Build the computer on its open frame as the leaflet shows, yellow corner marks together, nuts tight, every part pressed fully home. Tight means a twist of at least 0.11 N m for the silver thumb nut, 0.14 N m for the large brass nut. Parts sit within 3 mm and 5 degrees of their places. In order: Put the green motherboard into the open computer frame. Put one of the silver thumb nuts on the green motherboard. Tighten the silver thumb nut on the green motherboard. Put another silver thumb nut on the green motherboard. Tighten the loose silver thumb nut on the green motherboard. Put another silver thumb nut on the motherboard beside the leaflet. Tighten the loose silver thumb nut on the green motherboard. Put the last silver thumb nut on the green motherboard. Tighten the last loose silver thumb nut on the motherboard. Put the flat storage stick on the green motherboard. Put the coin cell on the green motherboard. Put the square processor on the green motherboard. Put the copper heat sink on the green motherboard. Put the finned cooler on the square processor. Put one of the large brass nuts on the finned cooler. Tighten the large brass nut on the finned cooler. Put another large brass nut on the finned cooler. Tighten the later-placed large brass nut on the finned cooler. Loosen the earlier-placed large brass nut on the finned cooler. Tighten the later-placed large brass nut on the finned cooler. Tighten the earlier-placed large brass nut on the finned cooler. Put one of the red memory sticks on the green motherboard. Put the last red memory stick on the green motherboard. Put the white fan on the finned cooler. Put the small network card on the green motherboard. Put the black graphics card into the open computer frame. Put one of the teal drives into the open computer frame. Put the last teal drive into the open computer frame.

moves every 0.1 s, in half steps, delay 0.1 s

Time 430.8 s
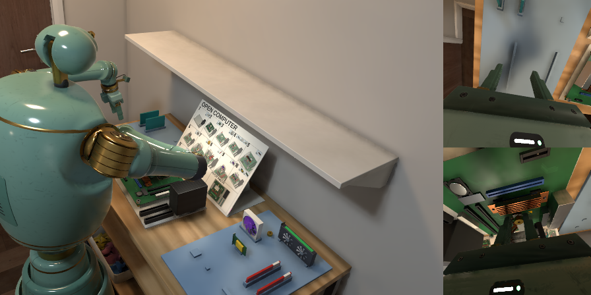C532 R457726556542587527443502582025e498677504 L412707625517598512560499420059e331664605

R515500505
R510500504
R506500504
R500500506
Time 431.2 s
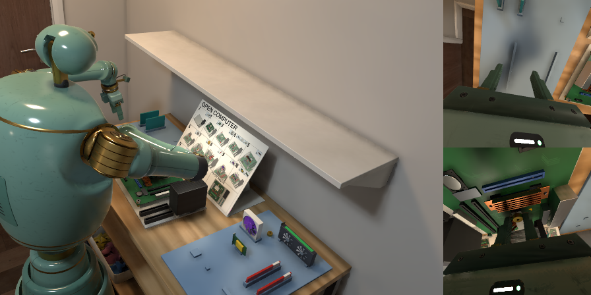C532 R459726558542587527443502582024e499677503 L412707625517598512560499420059e331664605

R497500508
R494498507
R494498500
R492498497
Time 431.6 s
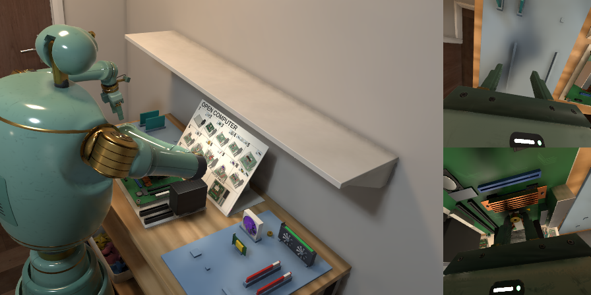C532 R459726559542587527443502582025e498677504 L413707625517598512560499420059e331664605

R488498496
R487498494
R487498494
R489498494
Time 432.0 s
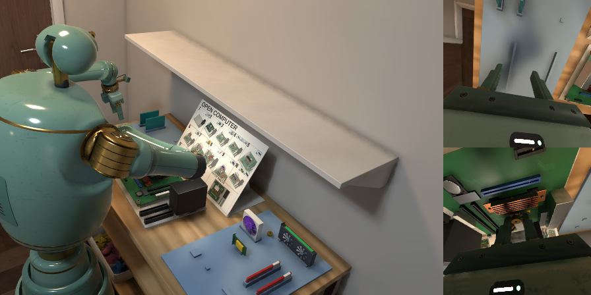C532 R457726558542587527443502582024e497677505 L413707625517598512560499420059e331664605

R497498493
R501500491
R503500490
R503500492
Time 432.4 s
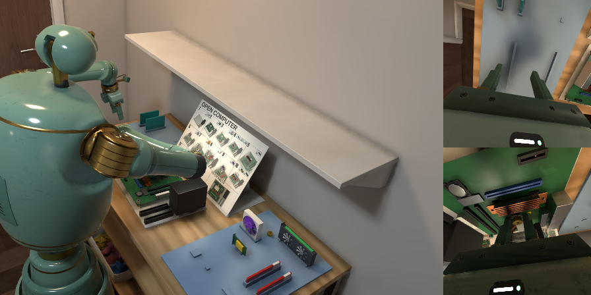C532 R456726556542587527443502582024e498676505 L412707625517598512560499420059e331664605

R506498498
R510498503
R512500504
R514500503
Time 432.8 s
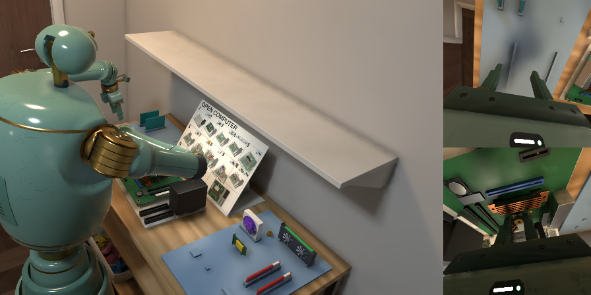C532 R457726556542587527443502582025e498676504 L412707625517598512560499420059e331664605

R512500504
R510500504
R504500505e497508499
R498500505
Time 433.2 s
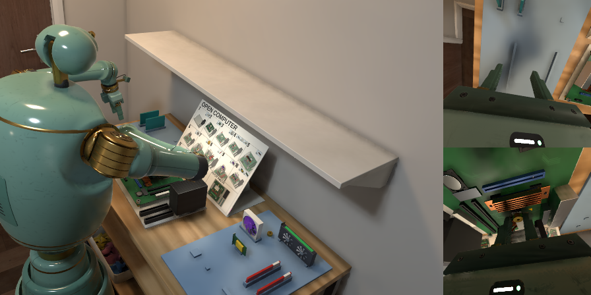C532 R459726558542587527443502582024e499676503 L412707625517598512560499420059e331664605

R494498507
R494498507
R492500501
R492500497
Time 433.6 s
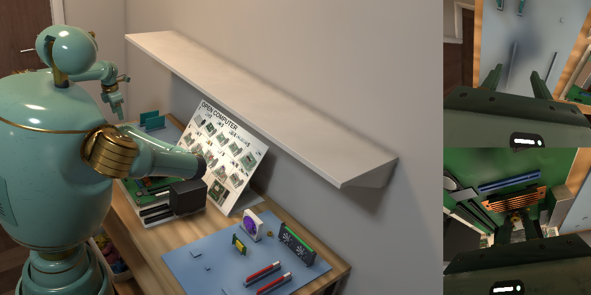C532 R459726559542587527443502582025e498677504 L413707625517598512560499420059e331664605

R490498496
R487498494
R487498494
R489498494
